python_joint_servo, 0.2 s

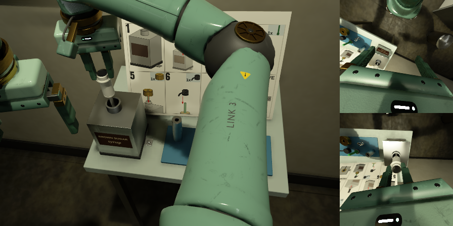R joints 95 26 -78 86 132 -125 104, 526 -121 272, 0 0 -100, 0 100 0, 25. L joints 126 7 -96 105 -92 97 -115, 347 -39 337, 0 0 -100, 0 100 0, 110. Torso joints 333. Camera 74 -244 696, 61 -2 -79, -10 -99 -6
right.servo_j([1.663, 0.447, -1.367, 1.496, 2.301, -2.190, 1.813])
right.gripper.move(0.025)
left.servo_j([2.192, 0.116, -1.681, 1.827, -1.613, 1.690, -2.011])
left.gripper.move(0.110)
torso.move(0.333)

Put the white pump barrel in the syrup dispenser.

right.servo_j([1.625, 0.452, -1.364, 1.504, 2.253, -2.164, 1.795])
right.gripper.move(0.000)
